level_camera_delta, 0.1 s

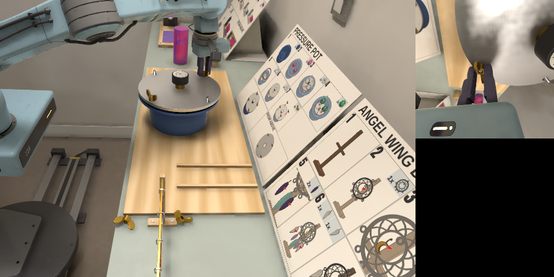R 18 412 865, 0 100 1, -85 0 -53, 14. Base. Camera 549, 5 60 79, 100 -8 0

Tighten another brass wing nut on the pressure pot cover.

R501500500500519500486 B500500500
